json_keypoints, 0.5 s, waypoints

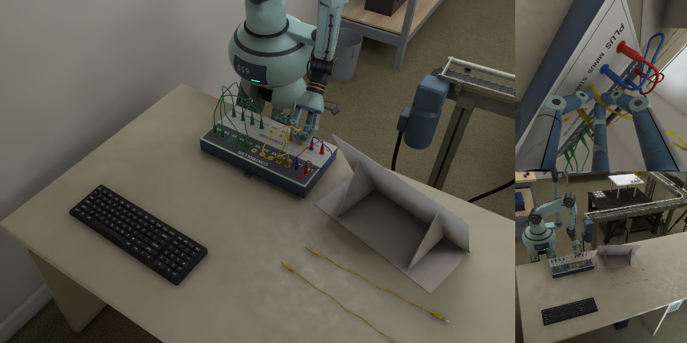R 268 330 88, 69 12 -71, 70 13 70, 9, tips 0 -21 148, 9 3 143, -7 2 143. Base. Camera 1338 882 1147, -58 -39 -71, -56 83 0
{"arm": {"points": [185.2, 315.6, 173.4, 258.0, 327.6, 77.7, 278.6, 331.4, 98.2], "thumb": [0.0, -21.1, 148.0], "index": [9.2, 2.6, 143.3], "middle": [-7.1, 2.0, 143.5]}, "base": [0.0, 0.0, 0.000]}

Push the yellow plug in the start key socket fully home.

{"arm": {"points": [184.6, 315.5, 176.8, 258.2, 327.6, 81.7, 278.4, 331.4, 102.2], "thumb": [0.0, -16.0, 146.6], "index": [-9.4, -4.0, 132.1], "middle": [10.6, -3.8, 132.0]}}
